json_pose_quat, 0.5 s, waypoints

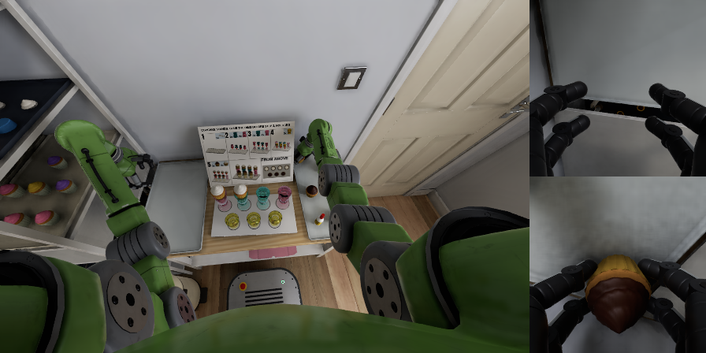R 700 -253 27, 21 15 -97, -50 87 2, 36, tips 19 -26 147, 18 26 146, -18 25 146, -18 -26 146. L 510 406 229, 21 0 -98, -98 0 -21, 57, tips 18 36 147, 18 -36 147, -18 -36 147, -18 36 147. Base. Camera 105 -6 781, 54 -5 -84, -9 -100 0
{"right": {"position": [0.700, -0.253, 0.027], "rotation": [0.122, -0.256, 0.958, 0.045], "gripper": 0.036, "thumb": [0.019, -0.026, 0.147], "index": [0.018, 0.026, 0.146], "middle": [-0.018, 0.025, 0.146], "ring": [-0.018, -0.026, 0.146]}, "left": {"position": [0.510, 0.406, 0.229], "rotation": [0.073, -0.702, 0.705, -0.074], "gripper": 0.057, "thumb": [0.018, 0.036, 0.147], "index": [0.018, -0.036, 0.147], "middle": [-0.018, -0.036, 0.147], "ring": [-0.018, 0.036, 0.147]}, "base": [0.000, 0.000, 0.000]}

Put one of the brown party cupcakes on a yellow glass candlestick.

{"right": {"position": [0.688, -0.271, 0.101], "gripper": 0.021, "thumb": [0.019, -0.020, 0.145], "index": [0.018, 0.018, 0.144], "middle": [-0.018, 0.018, 0.145], "ring": [-0.018, -0.019, 0.144]}, "left": {"index": [0.018, -0.037, 0.146], "ring": [-0.018, 0.037, 0.147]}}
